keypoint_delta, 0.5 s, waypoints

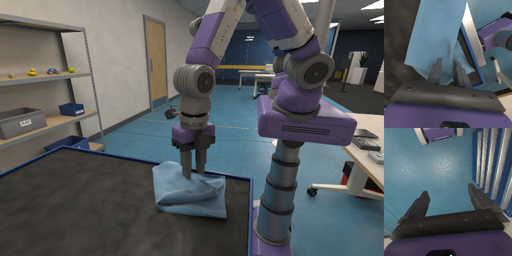R 29 107 889, 0 100 0, -30 0 -96, 94. L 5 270 417, 0 100 0, 84 0 54, 30. Camera 1277, 0 35 94, 100 0 0

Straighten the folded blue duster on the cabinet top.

R500500500 L502523503490499502510499497
